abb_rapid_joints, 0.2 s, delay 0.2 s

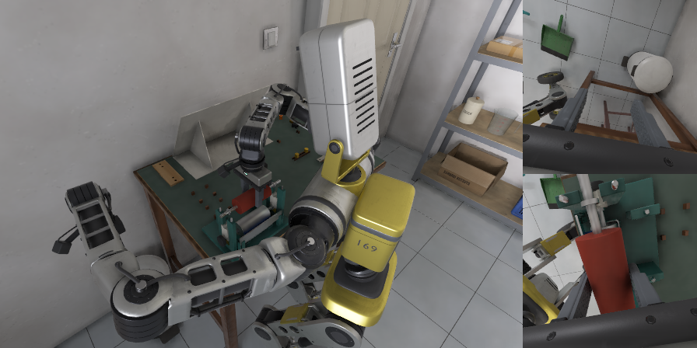R joints 102 8 -81 114 105 -94 34, 275 36 176, 0 0 -100, 95 -30 0, 49. L joints 110 60 -108 85 -80 90 -83, 481 371 141, 1 0 -100, 95 -30 1, 60. Torso joints 337. Base. Camera -56 574 805, 37 -66 -65, -86 -50 2
T_ROB_R: MoveAbsJ [102.3,8.1,-81.5,113.5,105.2,-94.1,34.4], vmax, fine, tool0;
T_ROB_R: g_MoveTo 49.2;
T_ROB_L: MoveAbsJ [110.4,59.8,-108.0,85.2,-80.1,90.3,-83.4], vmax, fine, tool0;
T_ROB_L: g_MoveTo 60.3;
Set_torso [337.4];
Set_base [0.0,0.0,0.0];

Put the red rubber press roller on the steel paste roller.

T_ROB_R: MoveAbsJ [98.2,8.7,-85.9,116.1,99.6,-91.0,34.7], vmax, fine, tool0;
T_ROB_R: g_MoveTo 39.3;
T_ROB_L: MoveAbsJ [110.4,59.8,-108.0,85.3,-80.1,90.3,-83.4], vmax, fine, tool0;
Set_base [0.1,0.0,0.0];
